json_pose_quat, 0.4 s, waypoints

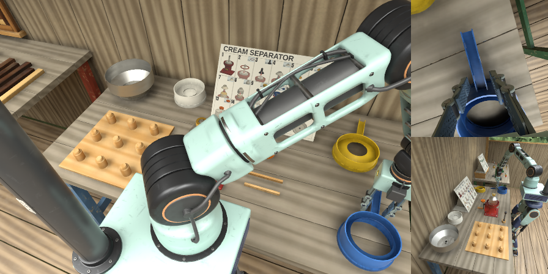R 360 -416 41, 0 0 -100, -12 -99 0, 44. Base. Camera -175 -155 815, 61 30 -73, 37 -92 -7
{"arm": {"position": [0.360, -0.416, 0.041], "rotation": [0.001, -0.998, 0.060, -0.001], "gripper": 0.044}, "base": [0.000, 0.000, 0.000]}

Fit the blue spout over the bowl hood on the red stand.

{"arm": {"rotation": [0.001, -0.998, 0.064, -0.001], "gripper": 0.009}}
